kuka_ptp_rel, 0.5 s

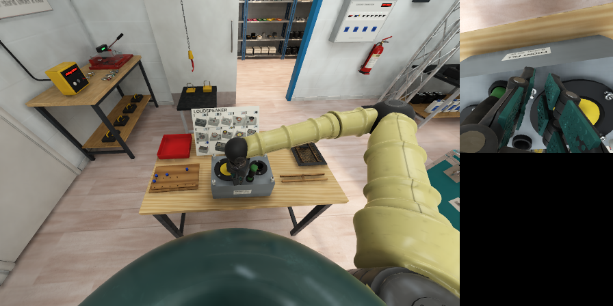R joints 93 41 75 136 -106 -86 -55, 514 -82 171, 15 -9 -98, 48 88 -1, 16. Torso joints 751. Base. Head -5 48. Camera 129 -7 777, 67 -6 -74, -9 -100 0

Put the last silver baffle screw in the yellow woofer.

PTP_REL {A1 -0.81, A2 -0.33, A3 -1.36, A4 -0.53, A5 -1.71, A6 0.93, A7 0.22}
